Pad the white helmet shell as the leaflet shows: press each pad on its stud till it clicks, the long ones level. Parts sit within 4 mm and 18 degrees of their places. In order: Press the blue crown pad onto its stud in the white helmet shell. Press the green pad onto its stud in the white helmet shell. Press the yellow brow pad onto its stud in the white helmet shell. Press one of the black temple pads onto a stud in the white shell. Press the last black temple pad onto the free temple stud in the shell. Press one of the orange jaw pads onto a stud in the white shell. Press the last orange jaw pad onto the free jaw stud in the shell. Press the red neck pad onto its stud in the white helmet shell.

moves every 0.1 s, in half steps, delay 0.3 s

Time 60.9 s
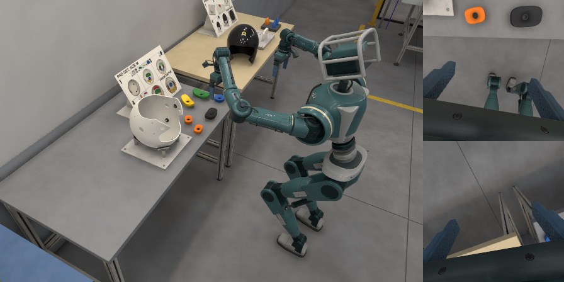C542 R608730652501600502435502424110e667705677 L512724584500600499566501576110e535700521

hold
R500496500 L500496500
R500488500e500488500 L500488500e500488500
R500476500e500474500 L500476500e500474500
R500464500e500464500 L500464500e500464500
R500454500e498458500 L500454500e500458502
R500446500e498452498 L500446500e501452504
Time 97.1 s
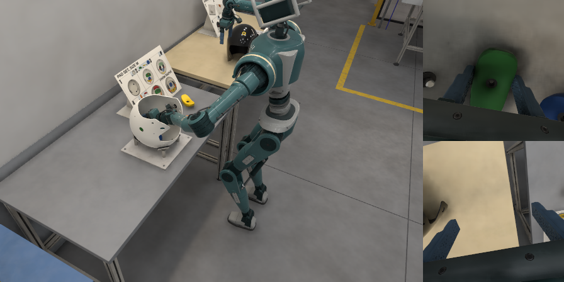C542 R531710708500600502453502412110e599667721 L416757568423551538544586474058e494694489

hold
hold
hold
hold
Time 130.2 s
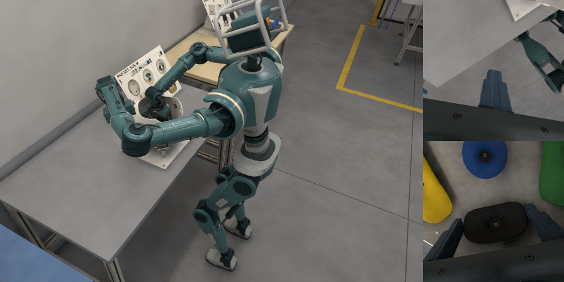C542 R445761563515596524413501549094e489675600 L421709487525597493594478527000e447657425

hold
hold
hold
hold
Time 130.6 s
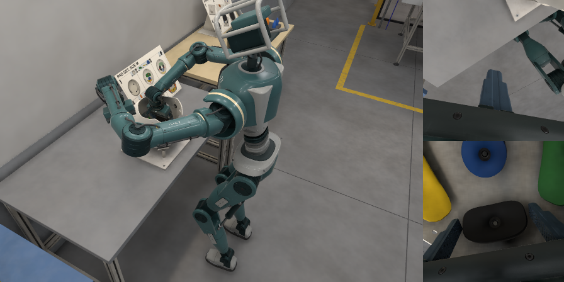C542 R445761563515596525412501548102e489674599 L421709487525597493594478527000e447657425

R494494489498502502500
R491486479499502506500
R495478481498502512500
R504474487495502519500
R508464489493502519500
R507452483494502513500e509456519
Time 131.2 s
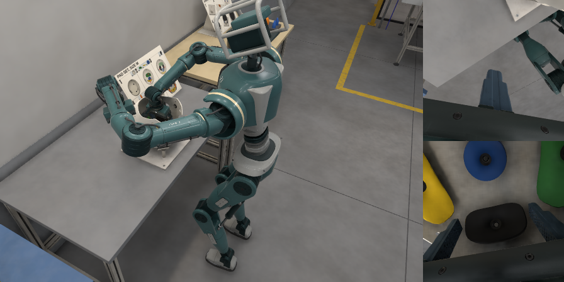C542 R444760562514596524413501549102e489674598 L421709487525597493594478527000e447657425

R506438475495502507500e503456504
R505428467496500503500
R502418463496500501500
R500412462496500499500
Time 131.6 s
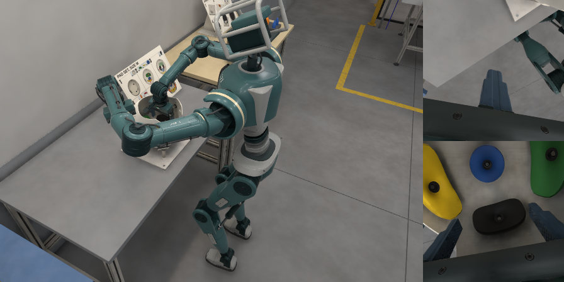C542 R444752558502598521414491550102e490667603 L421709487525597493594478527000e447657425

R500406460495502497500
R498406460
R496406464497502496500
R493412469
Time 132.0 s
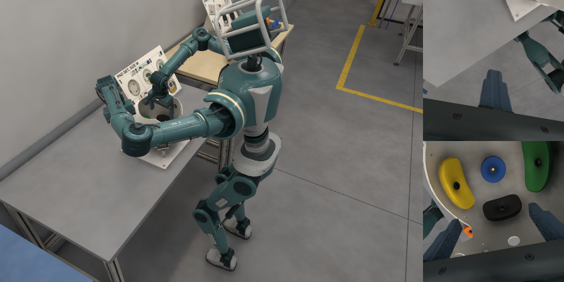C542 R445735550500598518414491551102e491658602 L421709487525597493594478527000e447657425

R490426475500500498500
R491442483500500498500
R494466491
hold
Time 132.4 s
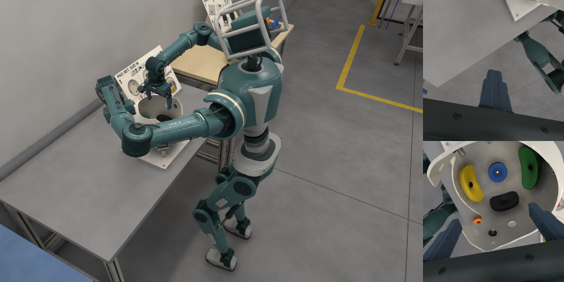C542 R444715543503599516415494552102e491649597 L421709487525597493594478527000e447657425

hold
hold
hold
hold
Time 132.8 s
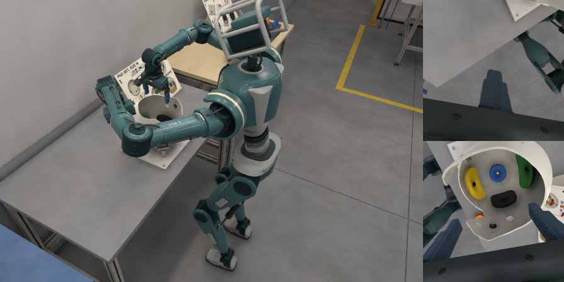C542 R442707540504599516415495552102e491646594 L421709487525597493594478527000e447657425

B500502499
B499506496
B498510493
B497515490
B497519488
B497523485
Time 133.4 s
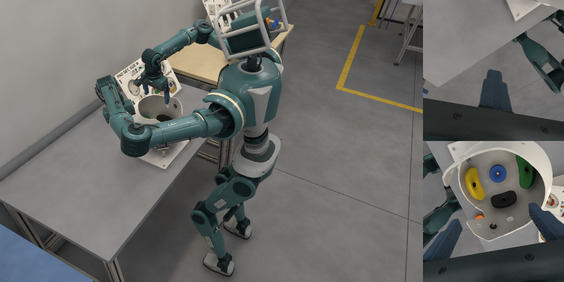C542 R442707540504599515415495553102e491646593 L420709486524597493594478527000e446657424

B496526483
B495529480
B495531479
B495534477
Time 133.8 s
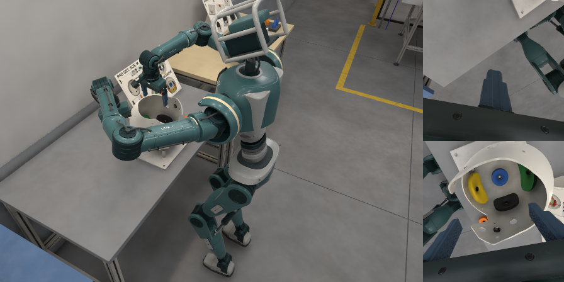C542 R441707535504599515417495556102e491646588 L417709483524597492595478523000e440657421

B494536476
B494537475
B494538474
B494539474
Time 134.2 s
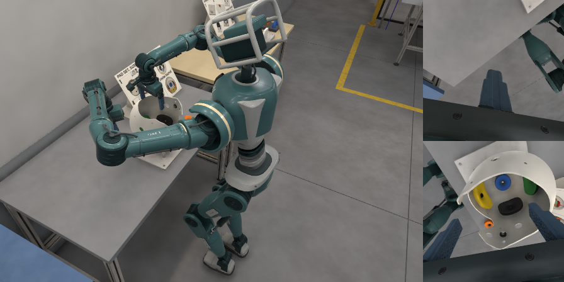C542 R438707529505599515421495561102e491646578 L410709478524597490596478517000e430657415

B494540474
B494539474
B494538474
B495536476
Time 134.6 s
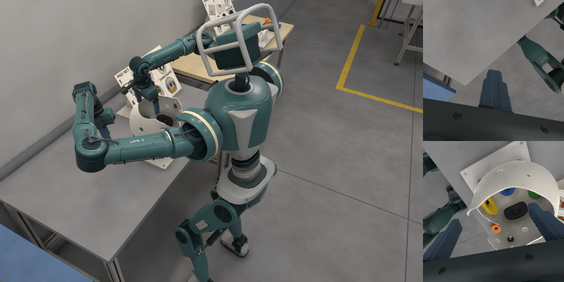C542 R434707522506599515426495567102e491646567 L403709473523597488597478510000e418657408

B495535477
B495532478
B495530480
B496527482
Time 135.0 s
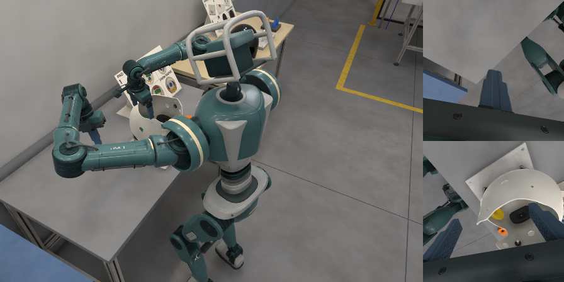C542 R429707515507599514431495572102e490646555 L395709469522597487598478502000e405657403

B496524484
B497520486
B497515490
B498511493
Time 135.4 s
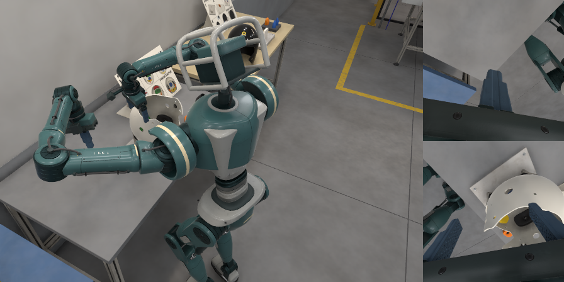C542 R426707510508599514435495576102e488646546 L389709466521597486598478497000e394657399

B499508495
hold
hold
hold
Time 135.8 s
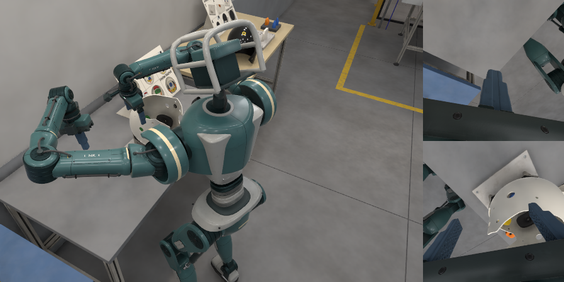C542 R424707507509599513438495578102e487646541 L385709464521597485597478494000e388657397

hold
hold
R503484518499506504508
R508470539500512510500
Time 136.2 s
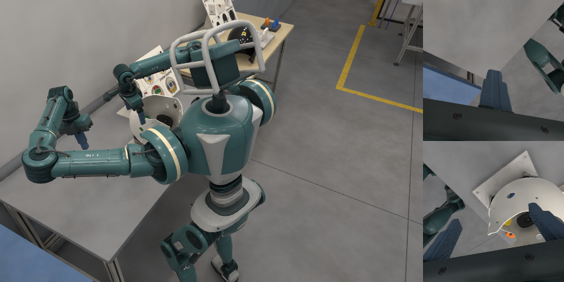C542 R423707507509599513438495578102e487646541 L385709464521597485597478494000e387657397

R513468571499518516500
R517476593499522520500
R519486606499524520500
R519494608499524520500
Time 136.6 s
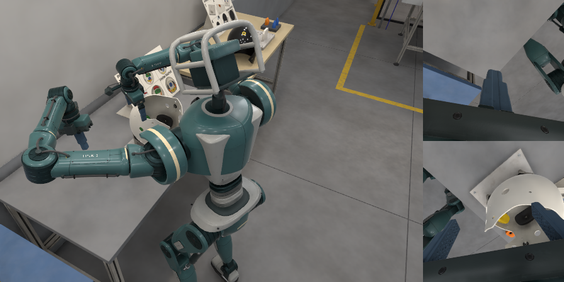C542 R424703513504599513443492582110e490644544 L385709464521597485597478494000e387657397

R519500608499524520500
R522500610500524522500
R522502612500524522500
R520502612500524522500
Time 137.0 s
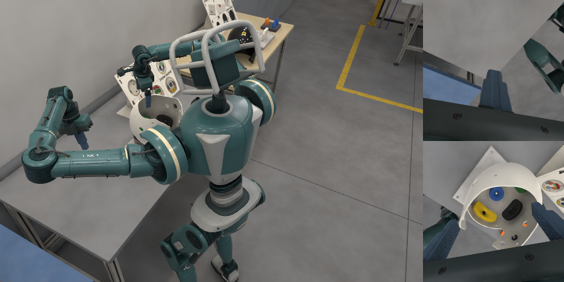C542 R427700535491599512460485590110e504644556 L385709464521597485597478494000e387657397

R518502611499524520500
R518502611499524520500
R520502610500524522500
R521500608500524522500e555516516
